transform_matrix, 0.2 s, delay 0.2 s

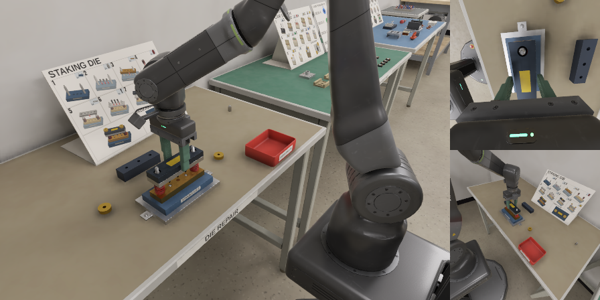R 478 174 107, -1 0 -100, 100 7 -1, 51. Base. Camera -36 546 544, 57 -61 -54, -73 -68 0
matrix: -0.066 0.998 -0.007 0.478 0.998 0.066 -0.002 0.174 -0.002 -0.007 -1.000 0.107; gripper: 0.051
base: 0.000 0.000 0.000

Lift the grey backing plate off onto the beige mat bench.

matrix: -0.066 0.998 -0.009 0.479 0.998 0.066 -0.003 0.174 -0.002 -0.009 -1.000 0.113; gripper: 0.034
